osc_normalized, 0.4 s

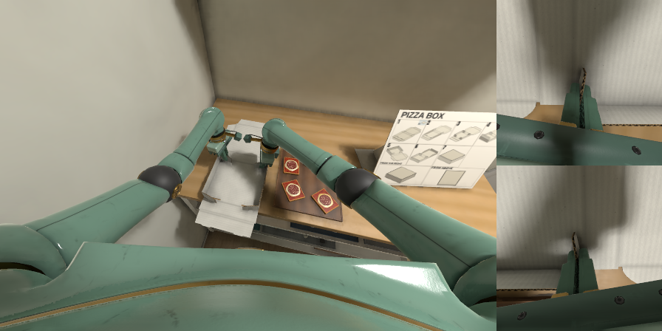R 500 -33 911, 0 14 -99, 100 0 0, 3. L 532 129 911, -6 -13 -99, -92 38 0, 2. Base. Camera 97 4 1512, 55 3 -83, 5 -100 0

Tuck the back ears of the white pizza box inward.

[-0.031, -0.002, -0.001, -0.001, 0.001, 0.285, 0.84, -0.024, 0.016, 0.001, 0.003, 0.004, -0.283, 0.93, 0.000, 0.000, 0.000]
